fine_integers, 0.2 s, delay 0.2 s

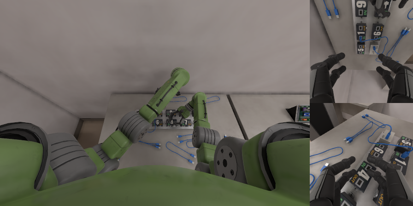R 363 -131 96, -41 63 -66, 82 57 5, 27, tips 19 -21 147, 18 21 146, -18 21 146, -18 -21 147. L 455 -17 250, 2 37 -93, -100 1 -2, 80, tips 18 48 147, 18 -48 147, -18 -48 147, -18 48 147. Base. Head 0 60. Camera 96 10 848, 50 -1 -87, 0 -100 1
36311,-13100,9633,-10613,-20971,-5433,2657,1851,-2127,14669,1842,2131,14636,-1842,2122,14633,-1842,-2119,14671,45505,-1700,25001,-19988,20083,3631,7964,1831,4787,14659,1842,-4777,14671,-1842,-4764,14685,-1842,4764,14682,0,0,0,-7,10521

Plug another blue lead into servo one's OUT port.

36510,-13891,9433,-10572,-20913,-5499,2642,1851,-2112,14661,1842,2142,14631,-1842,2133,14628,-1842,-2091,14648,45736,-2634,24885,-19937,20039,3743,7973,1832,4810,14659,1842,-4809,14671,-1842,-4796,14684,-1842,4797,14682,1981,-8098,2,-32,10525
